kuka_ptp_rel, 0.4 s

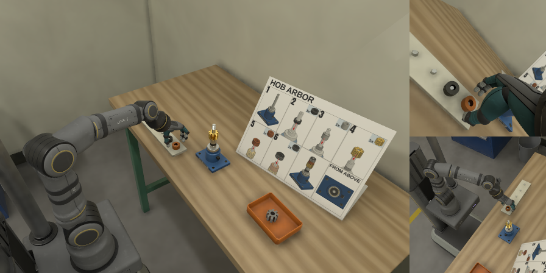R joints 5 -7 26 112 -16 40 31, 452 138 42, 0 0 -100, 100 0 0, 46, tips 13 10 105, 20 69 105, 6 69 105. Torso joints 349. Base. Camera 60 -607 781, 44 62 -65, 82 -57 1

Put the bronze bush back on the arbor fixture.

PTP_REL {A1 0.02, A2 0.33, A3 0.33, A4 1.05, A5 -0.91, A6 -1.19, A7 1.15}
GRIP(46.8)
